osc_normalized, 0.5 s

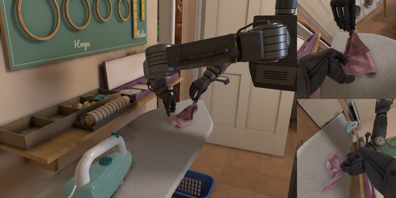R 392 -124 986, 39 6 -92, 15 98 13, 0, tips 11 37 104, 22 40 105, 2 40 106, -10 38 102, -23 40 92. L 473 -21 939, -11 0 -99, -7 100 1, 39, tips 13 -14 104, 17 -65 105, 3 -65 105, -11 -65 103, -23 -67 92. Base. Camera -9 1013 1366, 48 -82 -30, -86 -50 0

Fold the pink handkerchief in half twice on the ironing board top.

[0.000, 0.000, 0.000, 0.000, 0.000, 0.000, 1.00, 0.000, 0.000, 0.000, 0.000, 0.000, 0.000, 0.000, 0.000, 0.000, 0.000, 0.000, 0.000, 0.000, 0.000, 0.000, -0.126, 0.060, -0.022, -0.003, -0.002, 0.447, 0.15, 0.003, -0.012, 0.000, -0.002, 0.002, 0.000, -0.006, 0.003, 0.000, 0.000, 0.015, 0.000, 0.000, 0.008, 0.000, 0.000, 0.000, 0.000]
